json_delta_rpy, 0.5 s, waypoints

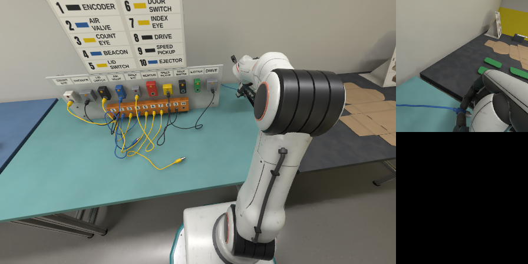R 709 -223 903, 38 11 -92, 20 -98 -4, 0, tips 25 51 154, 26 81 156, 10 64 88, -14 61 79, -31 59 72. Base. Head -8 49. Camera 19 145 1410, 65 -9 -75, -14 -99 0

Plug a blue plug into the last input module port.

{"arm": {"position": {"x": 18.3, "y": 4.9, "z": 46.9}, "rotation": {"roll": 1.3, "pitch": -1.6, "yaw": 0.4}, "thumb": {"thumb_x": 0.3, "thumb_y": 5.1, "thumb_z": -1.7}, "index": {"index_x": 1.1, "index_y": -4.8, "index_z": -2.0}, "middle": {"middle_x": 0.0, "middle_y": 0.0, "middle_z": -0.1}, "ring": {"ring_x": -0.2, "ring_y": -0.1, "ring_z": 0.1}, "little": {"little_x": 0.6, "little_y": 0.0, "little_z": -0.1}}, "base": {"forward": 0.1, "left": 0.0, "turn_left": 0.0}, "head": {"pan": 0.1, "tilt": 0.0}}
